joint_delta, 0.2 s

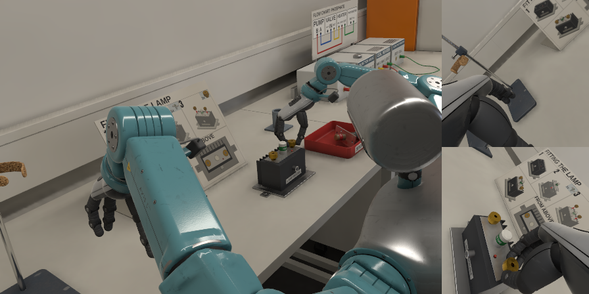R joints 139 62 -100 96 109 -69 -4, 573 -289 106, 0 0 -100, 78 63 0, 15, tips 16 32 124, 23 64 125, 5 61 124. L joints 38 119 17 107 117 -81 23, 429 398 232, 0 0 -100, -100 0 0, 96, tips 15 12 123, 21 -106 124, 4 -106 125. Torso joints 140. Base. Camera -79 705 603, 63 -67 -39, -75 -65 -10

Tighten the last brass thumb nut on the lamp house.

R571491435595332488867485t502531486i497483493m500486493 L499501501499501500500500 B500500500
